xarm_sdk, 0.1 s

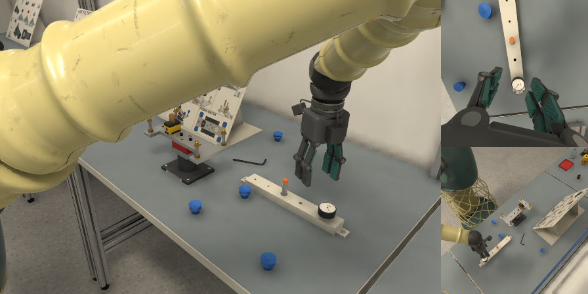R 643 -485 130, 0 0 -100, 76 -65 0, 58. Camera -61 -647 576, 76 44 -48, 50 -87 -1
arm.set_servo_cartesian([642.6, -484.8, 129.8, -179.9, -0.2, 49.2])
arm.set_gripper_position(437)

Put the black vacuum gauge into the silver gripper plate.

arm.set_servo_cartesian([640.3, -510.8, 111.5, -180.0, 0.0, 56.8])
